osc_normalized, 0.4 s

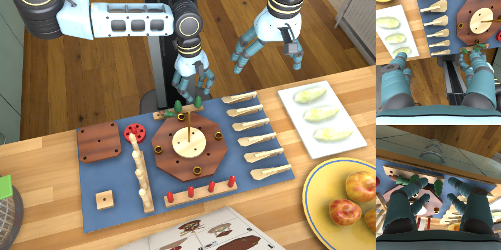R 384 52 76, 18 9 -98, -42 91 0, 36, tips 19 -26 131, 19 26 131, -19 26 131, -19 -26 131. L 451 201 258, 0 0 -100, 0 -100 0, 112, tips 19 66 131, 19 -66 131, -19 -66 131, -19 66 131. Base. Camera 886 -4 738, -51 4 -86, 8 100 0

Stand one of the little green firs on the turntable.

[-0.005, -0.002, -0.115, 0.000, 0.000, 0.000, 0.36, 0.000, 0.000, 0.000, 0.000, 0.000, 0.000, 0.000, 0.000, 0.000, 0.000, 0.000, 0.000, 0.000, 0.000, 0.000, 0.000, 0.000, 0.000, -1.00, 0.000, 0.000, 0.000, 0.000, 0.000, 0.000, 0.000, 0.000, 0.000, 0.000, 0.000, 0.000, 0.000, 0.000, 0.000]
